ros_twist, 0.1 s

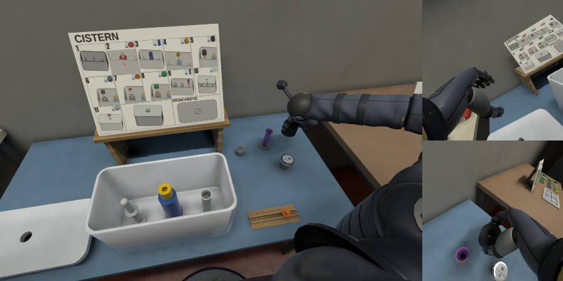R 459 -546 146, 28 0 -96, 2 -100 0, 49, tips 15 13 124, 24 77 126, 6 77 125, -10 42 56, -22 41 51. L 429 381 364, 47 -36 -81, -77 28 -57, 65, tips 15 -6 124, 21 -86 126, 4 -87 126, -13 -87 122, -27 -87 110. Base. Head -26 49. Camera 120 -34 668, 59 -28 -76, -44 -90 0

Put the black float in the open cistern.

right_twist: {linear: {x: 0.032, y: 0.183, z: 0.155}, angular: {x: 0.07, y: 0.16, z: 0.21}}
right_gripper: {position: 0.034}
right_thumb: {thumb_x: 0.000, thumb_y: 0.000, thumb_z: 0.000}
right_index: {index_x: 0.000, index_y: 0.000, index_z: 0.000}
right_middle: {middle_x: 0.000, middle_y: 0.000, middle_z: 0.000}
right_ring: {ring_x: 0.000, ring_y: 0.000, ring_z: 0.000}
right_little: {little_x: 0.000, little_y: 0.000, little_z: 0.000}
left_twist: {linear: {x: 0.000, y: 0.000, z: 0.000}, angular: {x: 0.00, y: 0.00, z: 0.00}}
left_gripper: {position: 0.065}
left_thumb: {thumb_x: 0.000, thumb_y: 0.000, thumb_z: 0.000}
left_index: {index_x: 0.000, index_y: 0.000, index_z: 0.000}
left_middle: {middle_x: 0.000, middle_y: 0.000, middle_z: 0.000}
left_ring: {ring_x: 0.000, ring_y: 0.000, ring_z: 0.000}
left_little: {little_x: 0.000, little_y: 0.000, little_z: 0.000}
cmd_vel: {linear: {x: 0.000, y: 0.000}, angular: {z: 0.00}}
head: {pan: 0.00, tilt: 0.00}
